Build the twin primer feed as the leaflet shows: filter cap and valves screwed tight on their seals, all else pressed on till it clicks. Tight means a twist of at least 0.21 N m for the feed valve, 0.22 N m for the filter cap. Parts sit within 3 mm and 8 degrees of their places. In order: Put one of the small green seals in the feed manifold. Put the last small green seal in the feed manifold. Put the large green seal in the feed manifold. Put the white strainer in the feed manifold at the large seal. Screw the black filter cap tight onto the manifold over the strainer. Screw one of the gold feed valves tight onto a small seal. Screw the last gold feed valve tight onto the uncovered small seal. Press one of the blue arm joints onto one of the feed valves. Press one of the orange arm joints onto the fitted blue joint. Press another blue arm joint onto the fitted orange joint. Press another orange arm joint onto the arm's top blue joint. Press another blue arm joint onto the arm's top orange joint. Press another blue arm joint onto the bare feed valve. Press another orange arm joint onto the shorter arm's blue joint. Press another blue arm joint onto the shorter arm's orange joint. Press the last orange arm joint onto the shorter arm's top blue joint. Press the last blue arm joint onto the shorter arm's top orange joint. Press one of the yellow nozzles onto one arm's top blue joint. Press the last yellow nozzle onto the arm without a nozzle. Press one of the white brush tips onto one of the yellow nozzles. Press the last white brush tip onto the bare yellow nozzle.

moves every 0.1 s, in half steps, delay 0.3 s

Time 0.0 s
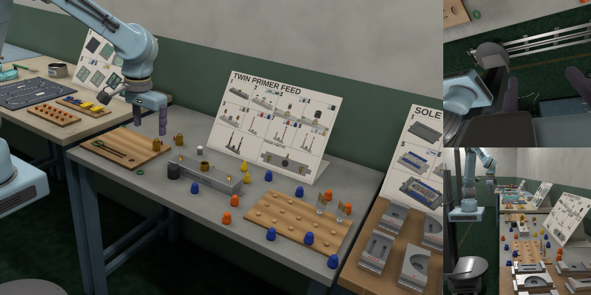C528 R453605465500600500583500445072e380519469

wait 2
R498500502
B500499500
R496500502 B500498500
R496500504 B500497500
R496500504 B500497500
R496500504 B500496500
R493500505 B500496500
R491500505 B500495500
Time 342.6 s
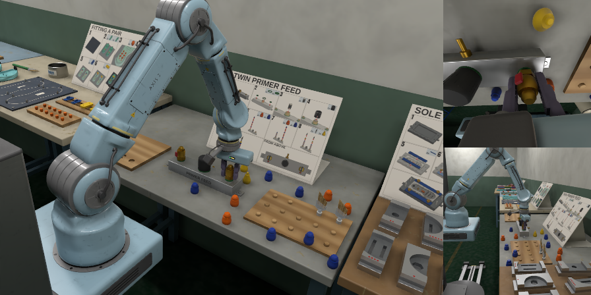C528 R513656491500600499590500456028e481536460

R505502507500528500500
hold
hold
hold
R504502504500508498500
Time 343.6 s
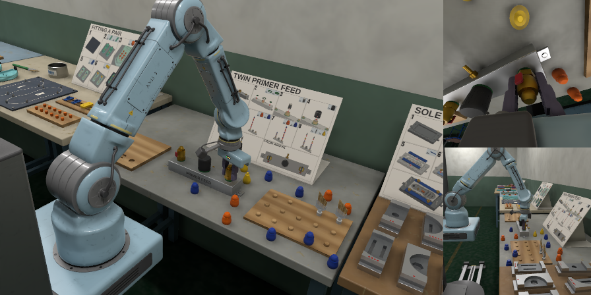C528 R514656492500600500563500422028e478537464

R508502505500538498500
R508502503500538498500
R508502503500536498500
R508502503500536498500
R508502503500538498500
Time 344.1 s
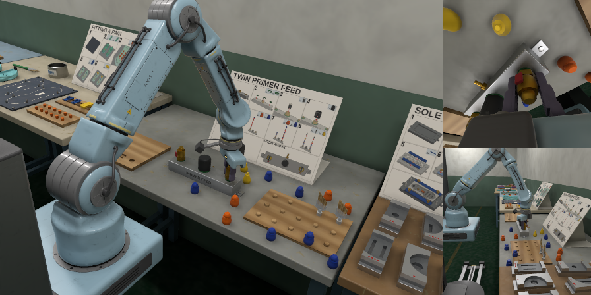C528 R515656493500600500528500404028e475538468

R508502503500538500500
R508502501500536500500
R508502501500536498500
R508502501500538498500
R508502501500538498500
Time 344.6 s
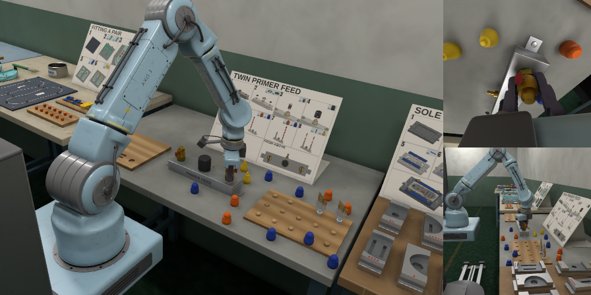C528 R516656493500600500493499400028e473539471

R508502499500536498500
R508502499500536500500
R508502499500538500500
R508502499500536498500
R508502499500536498500
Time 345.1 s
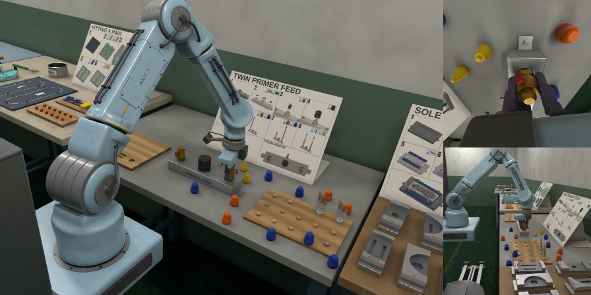C528 R517656493500600499462500408028e471540473

R508502497500538498500
R506502497500538498500
R506502497500538498500
R506502497500536498500
R506502497500536498500
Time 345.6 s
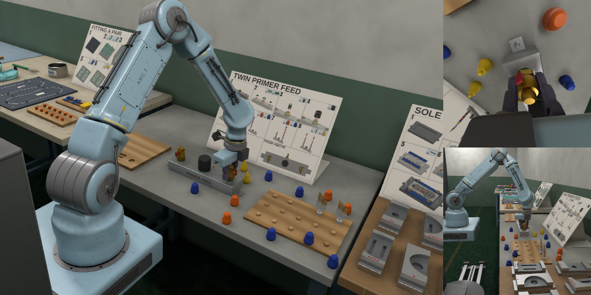C528 R518656492500600499429500429028e468542477

R506502497500536498500
R506502497500538498500
R504502496500538498500
R505502494500538498500
R505502494500536498500
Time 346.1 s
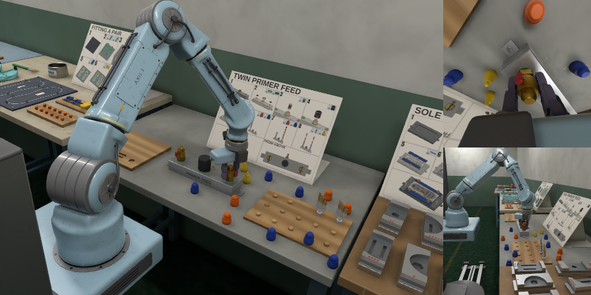C528 R519656491500600499411500455028e466544479

R505502494500536498500
R503502494500538498500
R503502494500538498500
R503502494500538498500
R503502494500536498500
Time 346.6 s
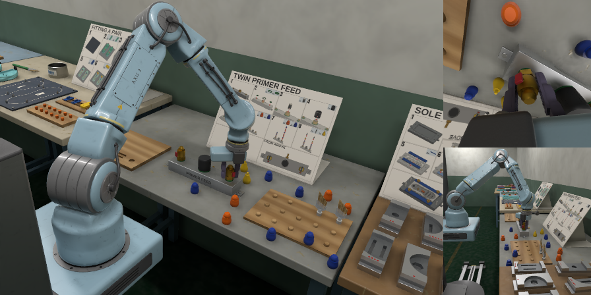C528 R520656490500600499401500489028e464546482

R502502496500536498500
R501502494500538498500
R500502496500538498500
R500502496500538498500
R500502496500538498500
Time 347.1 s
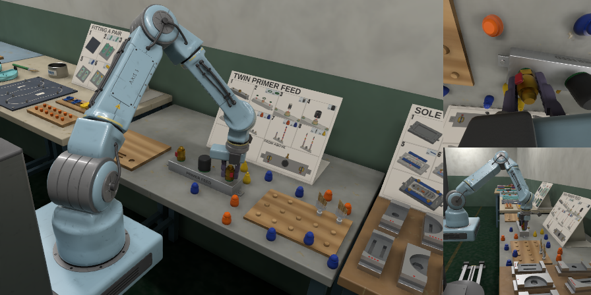C528 R520656489500600500404500528028e460549486

R500502496500536498500
R498502496500538500500
R498502496500538500500
R498502498500530500500
hold
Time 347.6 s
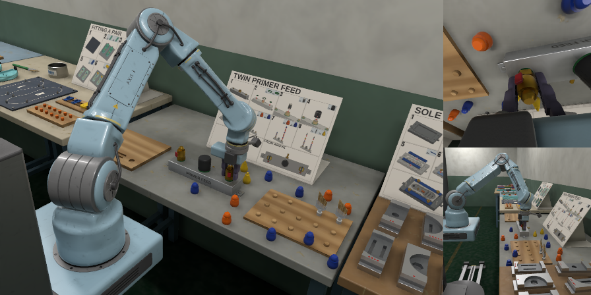C528 R519656488500600500417500556028e458551489

hold
R502502500500500500527
hold
hold
hold
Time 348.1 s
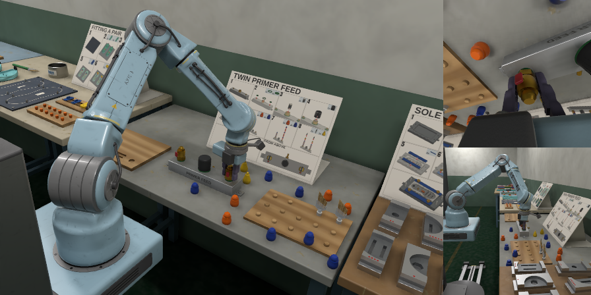C528 R519656487500600500428500569028e456553490

hold
hold
R500500498
R505498494498494498500
R511498491498486498500
R515498493500476500500
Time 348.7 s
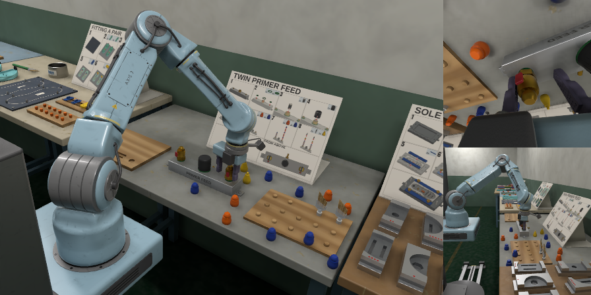C528 R519656487500600500428500569055e456553491

R516500499500466500500
R512500505500462500500
R505500507500460500500
R503500508500462502500
R503500508500462500500
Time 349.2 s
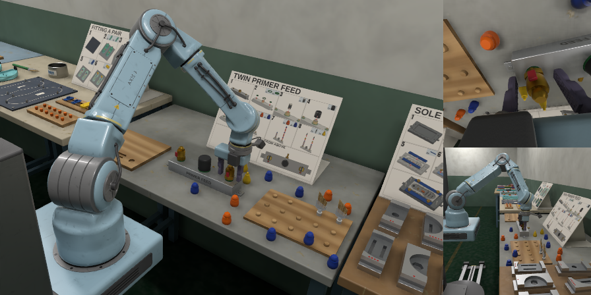C528 R522656486501600499415501553055e459552489

R503500510500462500500
R501500508500462500500
R503500510500462500500
R501500510500462500500
R499500510500462500500
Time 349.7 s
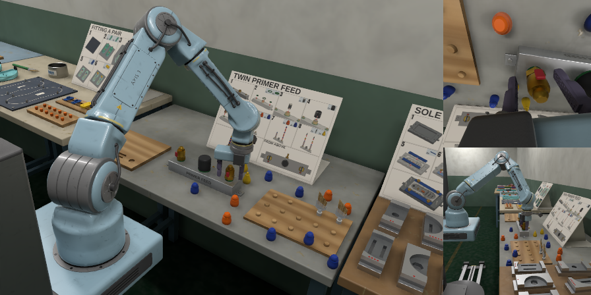C528 R523656488501600500402501519055e463549485

R499500508500462500500
R499500510500462500500
R499500508498462500500
R497500510498462500500
R495500510500462502500
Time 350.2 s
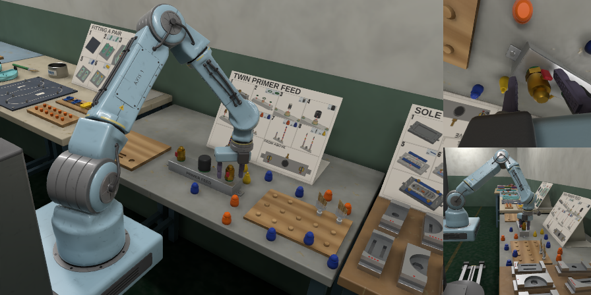C528 R523656491501600500402501479055e466547482

R495500508500462502500
R497498508500462500500
R495500510500462500500
R493500507500462500500
R493500505500462500500
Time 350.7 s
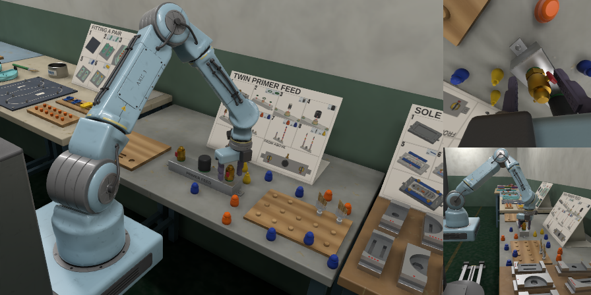C528 R522656493501600499414500448055e468545480

R493500507500462500500
R493500507500462500500
R491500505500462500500
R492500503500462500500
R491500505500462500500
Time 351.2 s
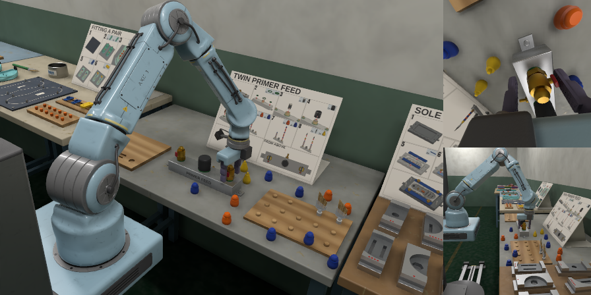C528 R521656495501600500439500421055e470543477

R492500503500462500500
R490500501500462500500
R490500503500462500500
R490500503498462500500
R492500499498462500500
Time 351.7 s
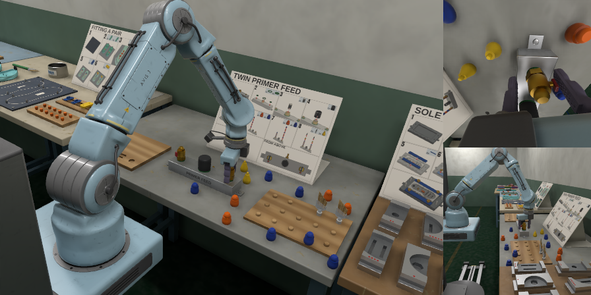C528 R518656496501600500475500403055e472541474

R490500499500460500500
R492500499500462500500
R492500499500462500500
R490500499500462502500
R490500497500462500500
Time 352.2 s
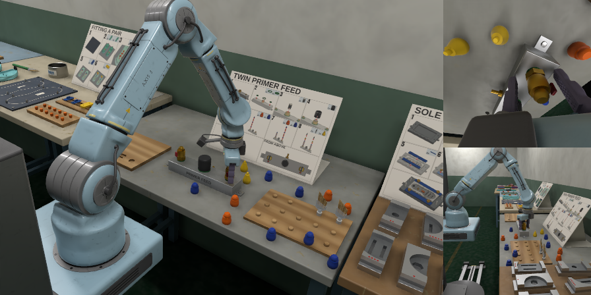C528 R516656496501600500507500400055e473540471

R490500497500462500500
R490500495500462500500
R494500495500462500500
R492500495500462500500
R493500493498462500500
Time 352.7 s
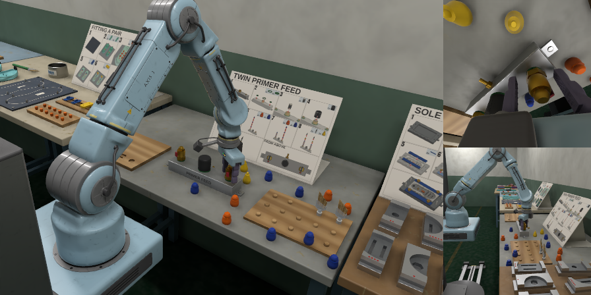C528 R513656496501600500543500410055e475538468

R493500493498462500500
R492500495500460500500
R495500493500462500500
R495500491500462500500
R495500491500462502500
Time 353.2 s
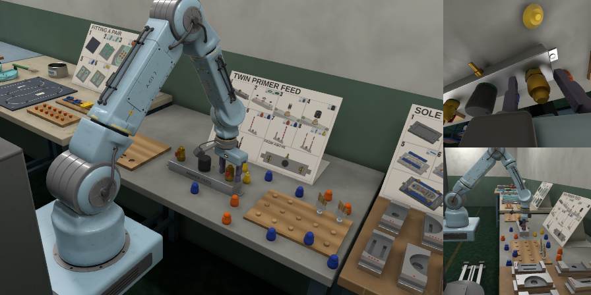C528 R511656494501600500575499434055e477537464

R495500491500462502500
R497500492500462500500
R497500492500462500500
R497500490500462500500
R497500492500462500500
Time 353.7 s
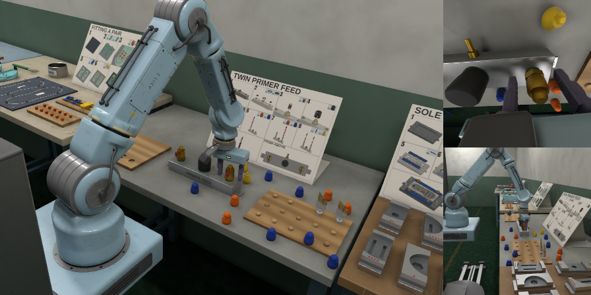C528 R510656492500600500594500465055e480536460

R499500492500462500500
R501500492500462500500
R501500490500462500500
R501500490500462500500
R501500490500462500500
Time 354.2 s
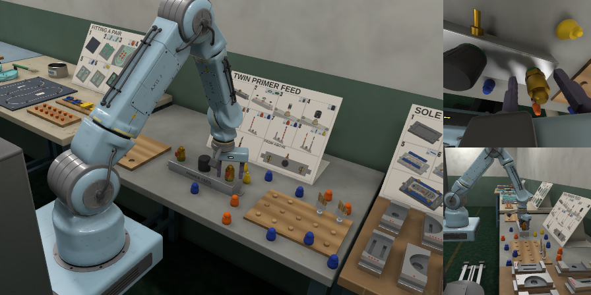C528 R509656490500600500600500497055e482535457

R501500490500462500500
R503500492500462500500
R505500490500462500500
R505500490500462500500
R505500490500462500500
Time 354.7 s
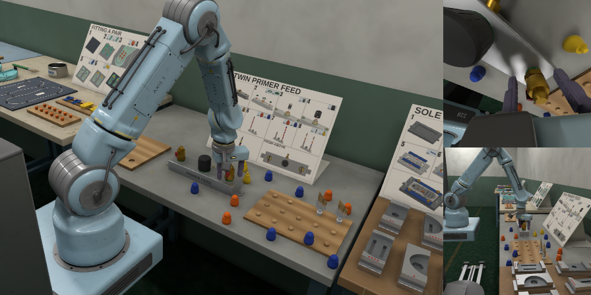C528 R510656487501600500594499533055e485535453

R505500492500462500500
R505500492500462500500
R505500492498462500500
R505500494498462500500
R509500495500462500500
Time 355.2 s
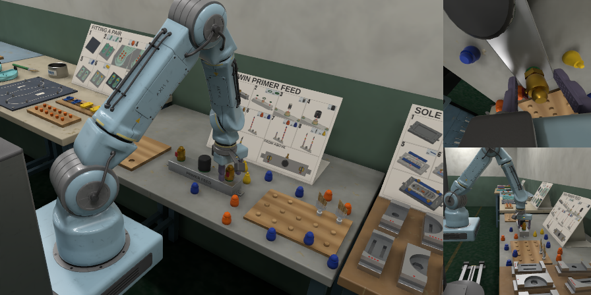C528 R511656485501600500576499565055e489535449

R509500495500462502500
R509500495500462502500
R508500497500462500500
R508500497500462500500
R510500497500462500500
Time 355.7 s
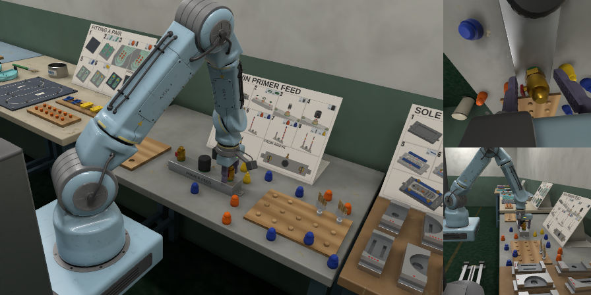C528 R513656483500600499544501590055e493536444

R510500497500464500500
R510500497500462500500
R508500501500462500500
R510500501500462500500
R508500501500464500500
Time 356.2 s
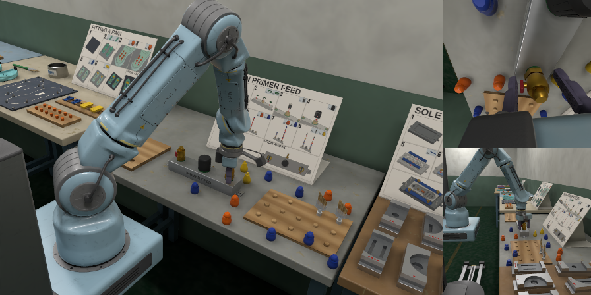C528 R516656483501600499510500600055e497537440

R506500499500478500500
hold
hold
R504500502500484502500
R508500503500468502500
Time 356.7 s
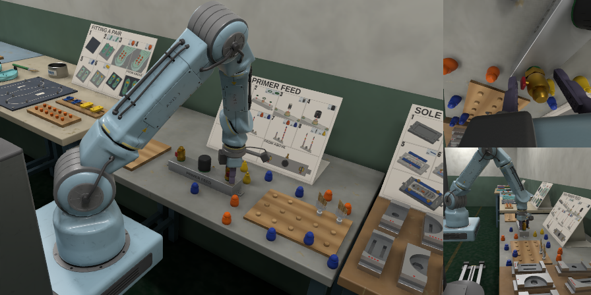C528 R517656483501600500485501599055e499538438

R510502501500462500500
R508500503500462500494
R507500507500462500500
R505500510500464500485
R501500512500464500500
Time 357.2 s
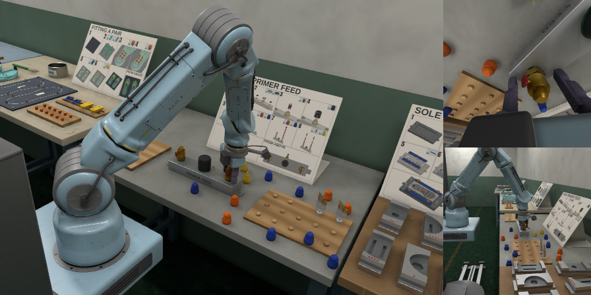C528 R519656483500600500460501592055e502540436

R499500512500468500481
R499500510500472500500
R497500508500478500483
R497500506500488500500
R497500506
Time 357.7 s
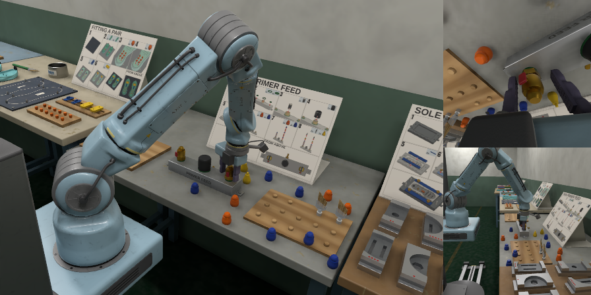C528 R520656486501600500435501576045e505542435

hold
R498500500500500500500
hold
R500500500
R500500500500500500483
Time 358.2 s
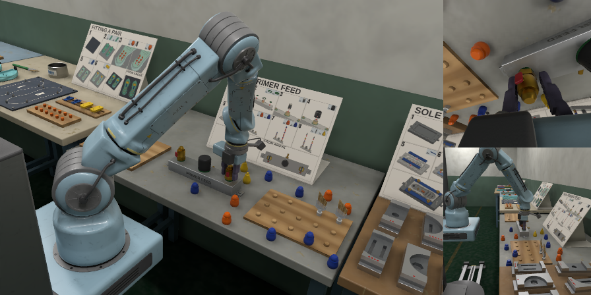C528 R519656487501600500429501571034e505543436

hold
hold
hold
hold
hold
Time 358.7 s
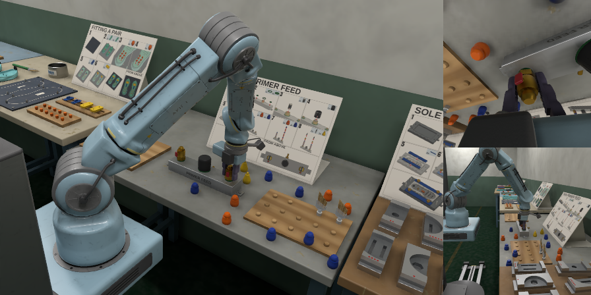C528 R519656487501600500429501570028e505543436

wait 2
R500500498500508500500
R498502498500524500500
R498502496500536500500
R496504498500540500500
R496504498500538500500
R496502498500538500500
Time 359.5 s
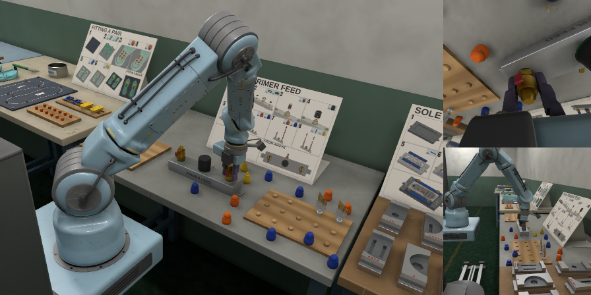C528 R519656487501600500438501578028e504542437

R496502498500540500500
R496502498500540500500
R496502500500538500500
R496502500500540500500
R496502500500538500500
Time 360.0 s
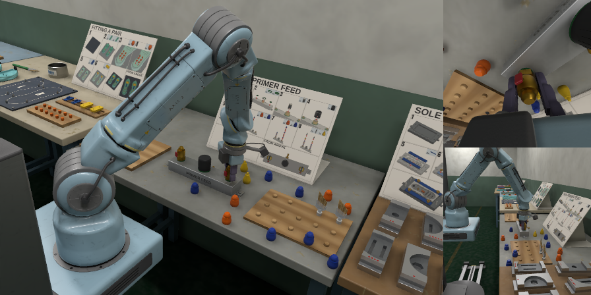C528 R518656486500600500467500594028e502540439

R496502500500538500500
R496502502500538500500
R496502502500540500500
R496502502500540498500
R496502502500538498500
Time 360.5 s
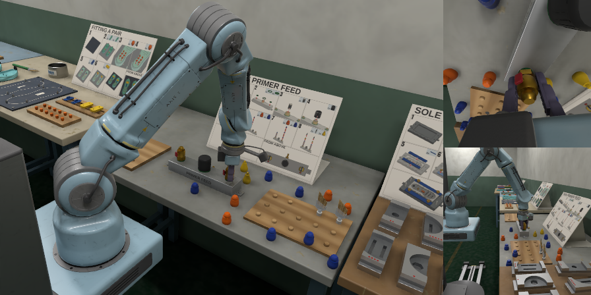C528 R516656486500600500503500600028e498539441

R496502504500538500500
R496502504500538500500
R496502504500538500500
R498502504500538500500
R497502506500540500500
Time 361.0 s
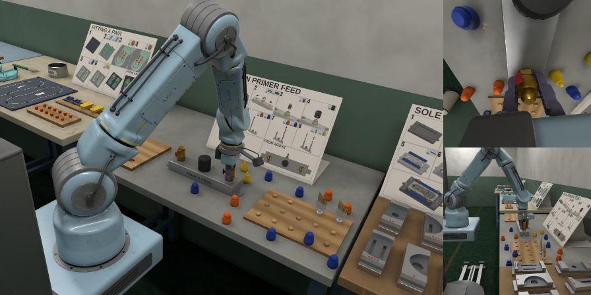C528 R515656486500600500539500592028e495537445

R497502506500540500500
R497502506500538500500
R497502506500538500500
R497502506500538500500
R499502506500538498500
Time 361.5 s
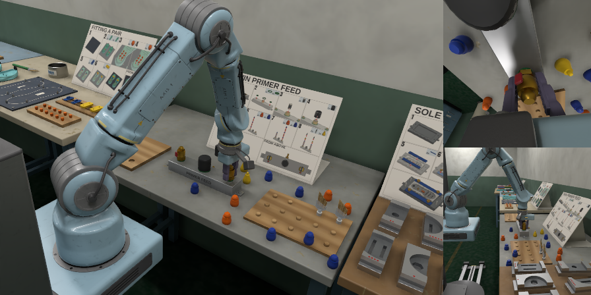C528 R514656487500600500572500569028e491536448

R499502506500538498500
R499502508500540500500
R499502508500540500500
R501502508500538498500
R501502508500538498500
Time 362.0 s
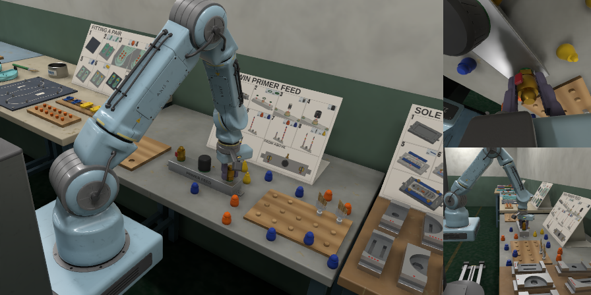C528 R513656488500600499590500543028e489536451

R501500508502538498500
R501502508502538498500
R503502508500536498500
R503500508500538500500
R503502508500538498500
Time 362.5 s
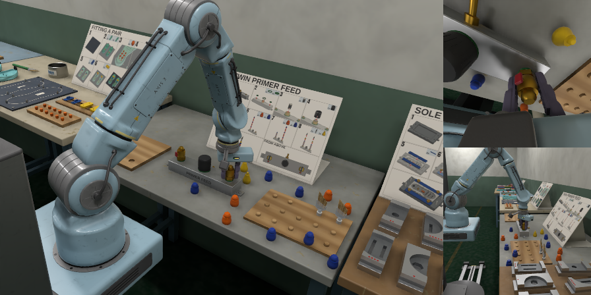C528 R513656489500600499600500506028e486536455

R503502508502538498500
R505500507502538498500
R505500507500538500500
R505502507500538500500
R505502507500540498500
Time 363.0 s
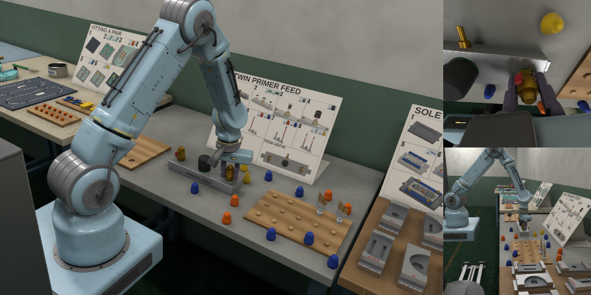C528 R513656490500600500596500471028e483536458

R505502507500540498500
R507502507500538498500
R507502507500538498500
R508502505500538498500
R508502505500538498500
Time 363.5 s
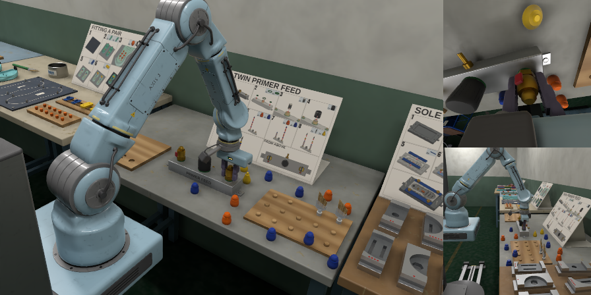C528 R513656491500600500579500438028e481537461

R508502505500538498500
R508502505500538498500
R508502505500538498500
R510502503500538498500
R510502503500538498500
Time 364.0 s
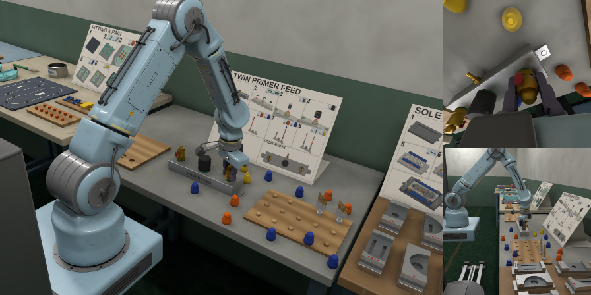C528 R514656492500600500551500414028e478537465

R510500503500538498500
R510502503500538498500
R510502501500538498500
R510502501500538498500
R510502501500538498500
